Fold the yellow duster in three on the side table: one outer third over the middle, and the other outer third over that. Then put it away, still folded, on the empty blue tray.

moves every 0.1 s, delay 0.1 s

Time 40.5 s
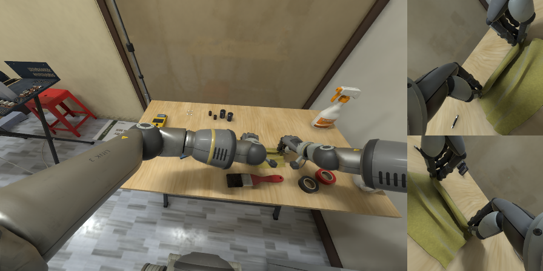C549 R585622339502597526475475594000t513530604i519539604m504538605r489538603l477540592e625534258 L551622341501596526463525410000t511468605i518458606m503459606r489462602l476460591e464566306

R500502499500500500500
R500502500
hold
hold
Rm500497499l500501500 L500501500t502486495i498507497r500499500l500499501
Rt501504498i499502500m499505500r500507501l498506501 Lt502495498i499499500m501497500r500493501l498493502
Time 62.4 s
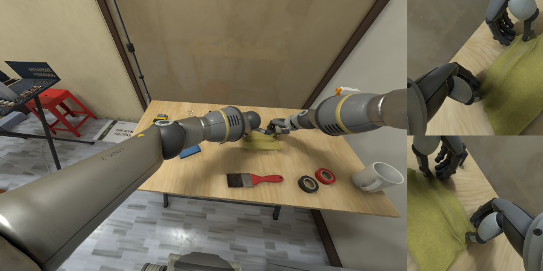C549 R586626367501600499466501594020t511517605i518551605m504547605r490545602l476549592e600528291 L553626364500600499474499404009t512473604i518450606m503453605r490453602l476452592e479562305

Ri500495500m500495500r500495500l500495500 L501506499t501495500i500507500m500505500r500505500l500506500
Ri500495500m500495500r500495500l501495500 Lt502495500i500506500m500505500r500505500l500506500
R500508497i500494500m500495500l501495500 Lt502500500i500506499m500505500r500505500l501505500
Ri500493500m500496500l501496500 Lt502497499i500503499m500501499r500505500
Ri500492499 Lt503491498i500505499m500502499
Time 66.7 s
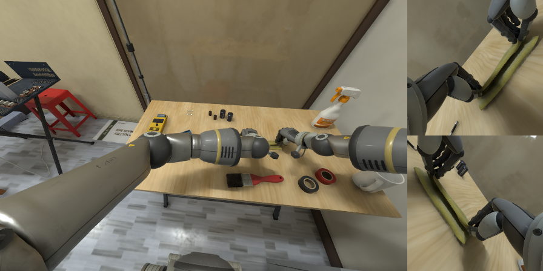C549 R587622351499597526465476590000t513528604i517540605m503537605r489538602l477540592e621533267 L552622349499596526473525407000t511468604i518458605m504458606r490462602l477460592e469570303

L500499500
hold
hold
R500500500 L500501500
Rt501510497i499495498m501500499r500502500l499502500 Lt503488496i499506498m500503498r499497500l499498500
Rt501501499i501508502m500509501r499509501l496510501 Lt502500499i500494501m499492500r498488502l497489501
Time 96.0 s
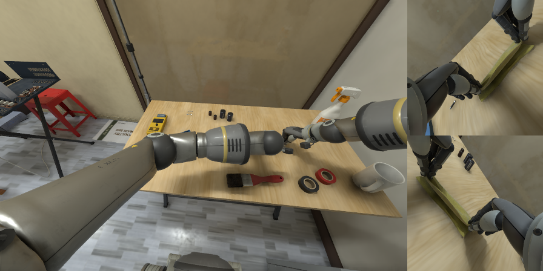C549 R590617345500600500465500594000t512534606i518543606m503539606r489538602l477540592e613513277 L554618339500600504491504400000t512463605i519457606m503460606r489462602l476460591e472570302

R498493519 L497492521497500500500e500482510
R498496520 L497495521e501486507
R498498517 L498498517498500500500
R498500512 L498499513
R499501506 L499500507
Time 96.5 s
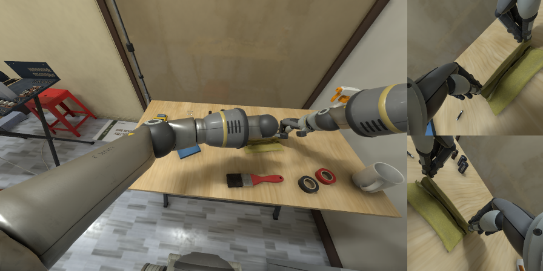C549 R588614355500600500465500594000t512534606i518543606m503539606r489538602l477540592e607513283 L552614350500600500491500400000t512463605i519457606m503460606r489462602l476460591e473562306

R500500502
hold
hold
hold
hold
hold
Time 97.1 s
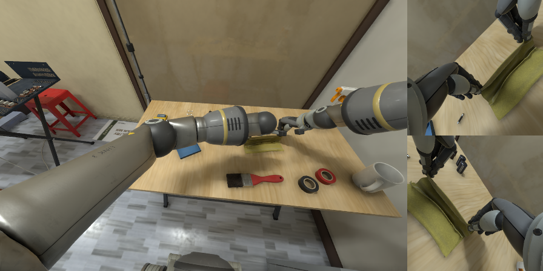C549 R588614356500600500465500594000t512534606i518543606m503539606r489538602l477540592e606513283 L552614351500600500491500400000t512462605i519457606m503460606r489462602l476460591e473562306

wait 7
R501501499 L500500499
R502502493504500501500 L501501493504500501500
R502503485508500501500 L501503487508500501500
R502506479511500502500 L502505482512500502500
R501509479514499502500 L502508482514500502500
R503510481514500502500 L503511483513501502500
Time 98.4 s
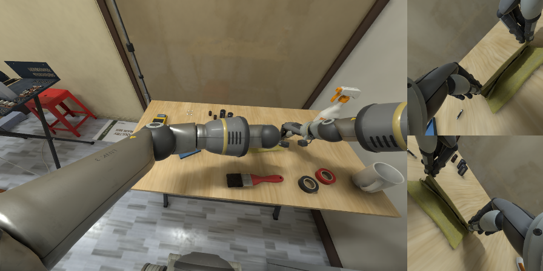C549 R589617348498599516464484592000t512534606i518543606m503539606r489538602l477540592e620523269 L552617344497599517491516402000t512463605i519457606m503460606r489462602l476460591e473566304

R505510485513501502500e520535463 L502511487512500502500e504515490
R504510488511500501500e511525475 L501511489511500501500e504517488
R502511491508500501500e504512490 L501511491508500501500e502515489
R501509494505500501500e500503501 L501509495505500501500e502511492
R499505497e499500503 L500506498
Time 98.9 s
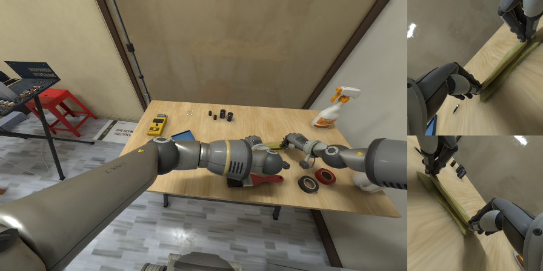C549 R590622343496594533466468588000t512534606i518544606m503539606r489538602l477540592e625533258 L553622340495594533490532406000t512463605i519457606m503460606r489462602l476460591e474572300

Re500500501
R500500500
hold
L500500500
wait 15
R500501499498500500500t502518494i499491496m501496497r500501500l499501500 L500501499498500499500t502485495i498509496m500504497r500499500
R500502497496500499500t501509497i499496499m500501499r500505500l500503500e497491507 L500502498495500499500t501494498i499503499m500499499r500495501l499496501
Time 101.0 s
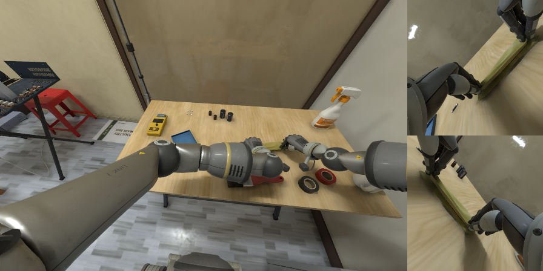C549 R590623342496594533465468588000t512534606i518544606m503539606r489538602l477540592e625533259 L553622339495594533490533406000t512463605i519457606m503460606r489462602l476460591e474574299

R500502497491500499500t500499498i499504499m500509500r499510500l499508500e493483515 L500502497491500499500t501504499i499496500m500492499r500492500l500491501
R500502497486500499500t500494498i499505499m500510500r500508500l500509500 L500501496487500498500t501509500i498492500m501491499r500489500l500489501
R501502497484500498500i500507499m500509499r501507500 L500502496484500498500t501509499i499493499m501492499r500491500l501494500
R501502497485500497500t500494499r501505500l500505500 L501503497485500498500t501507499i499492499m500495500r500495500l501496499
R501504498489500498500t500498500i500502500m500501499l500504500 L500505499489500499500t500503499i500497499m500498500
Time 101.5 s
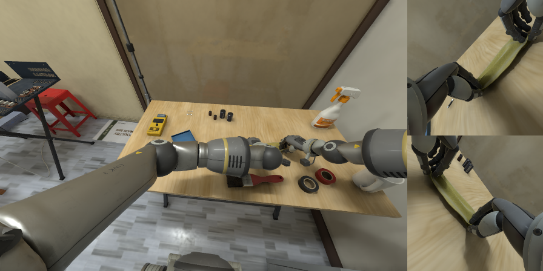C549 R590624340498599512465489593008t513530604i518550605m503550605r490548602l477549592e619521270 L554624337498599512491512401007t512471605i518452605m504450605r489450602l477450592e473574299

R500506499494500499500 L500507500494500499500t500501500i500499500l500498500
R500505500i500499500m500499500 Lt500499500i500501500m500501500
R500501500499500500500 L500500499499500500500
R500494499m500501501r500499500l500499500 L500493499t500499500
R500486500t501505499i500498499m501500500r500495500l500495500 L500484501r500501500l500501500e498492506
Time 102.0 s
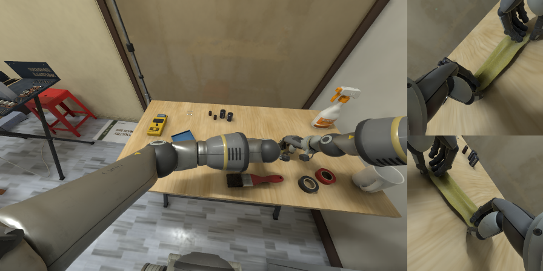C549 R591625339500600503465497594010t513528604i518550605m503550605r490551602l477553592e617519273 L554625336499600503491503400010t512472604i518449605m504450605r489450602l477447592e473574299

R499478502498500500500t501510497i500496498m500498499 L500478502498500500500t501495499i500502500r500504500l500505500e498484511
R499476502496500499500t501510497i500495499 L499477502497500500500t501491497i500505498m500502499r500505500e498481513
R499482502t499496501i500502501m500500501r500503500l500504500 L500482502498500500500t500501500i500500501m500500501r500499500l500499500e498486509
R500489501 L500489501i500498501m500499501e499493504
Rr500504500
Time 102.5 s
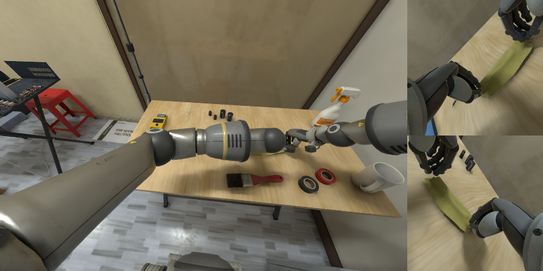C549 R590615340501600500465501594003t513534603i518548605m503549605r490548602l477550592e614509274 L554615337500600500491500400004t513468603i518451605m504450605r489452602l477450592e472567304

Rt500497501 L500498500t500502501
Lr500499500
hold
hold
hold
R506494501500499500500t500496500i500503500m500504500r500503500l500503500 L500500501500510499500t500503500i500497500m500497500r500497500l500496500
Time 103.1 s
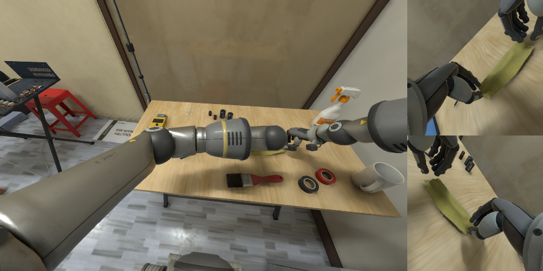C549 R590614340501600500465501594009t512529604i518550605m504550606r490551602l476553592e614509274 L554614337499600500491500400009t513471604i518450606m504450606r489449602l477448592e472567304

R512489501500498500500t500493500i500507500m500507500r500507500l500507500 L500500502500520499500t500507500i500494500m500494500r500493500l500493500
R515486500t500490500i500510500m500510500r500508500l501508500 L499500502500524500500t500510500i500491500m500491500r500491500l500492500
R516486500500498500500t500491500i500509500m500509500r500509500l501509500 L500501502500527500500t500511500i500489500m500489500r500491500l500490500e481492508
R517487501i500506500 L500501503500528499500t500509500i500491500m500491500r500491500l500491500
R517487501500498500500 L500501503501528499500r500494500
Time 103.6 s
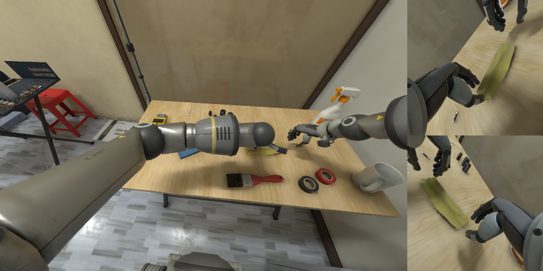C549 R597609340501600500462500593028t512519604i518560605m504560606r490559602l477561592e617507269 L554614338500600500457500410028t513481604i518441606m503440606r489440602l476439592e464565307

R517487500500498500500 L500502502501528499500
R517487500500498500500 L500502503500528499500e488488506
R516488501 L500503503500528499500
R517489501500498500500 L500503503500528499500
R517489500 L500504502500528499500
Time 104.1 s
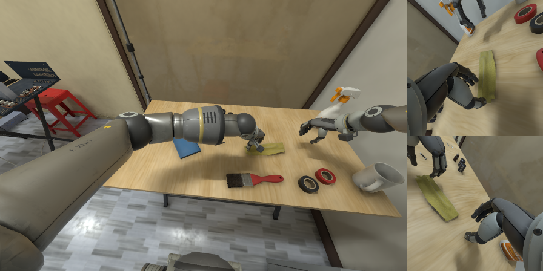C549 R606602341501600500459500591034t512517604i518563605m504562606r490563602l477565592e621507262 L554615339502600501416502445039t513486604i518435606m503435606r489434602l476433592e457560310

R516489501500498500500 L500503503501527499500
R513491501 L500503502501521500500
R510494500 L500502501500514500500
R506497500 L500502500500507500500
R502499500
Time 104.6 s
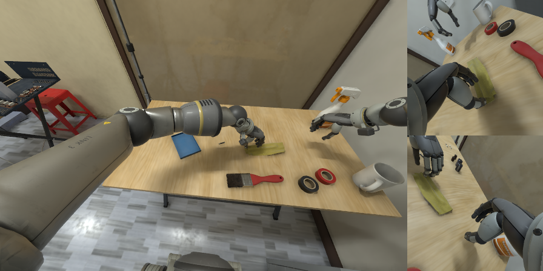C549 R614597341501600500457500590034t512517604i518563605m504562606r490563602l477565592e623508258 L554617340504600500401504485039t513486604i518435606m503435606r489434602l476433592e458558310

hold
hold
L500507501500501500500
L499515503
L499519503500501500500
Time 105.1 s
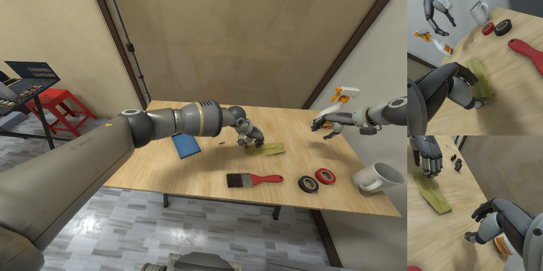C549 R614596341501600500457500590034t512517604i518563605m504562606r490563602l477565592e624508258 L554621341504600500401504487039t513486604i518435606m503435606r489434602l476433592e459560310

L500518502
L500514500
L499509501
L499506500
hold
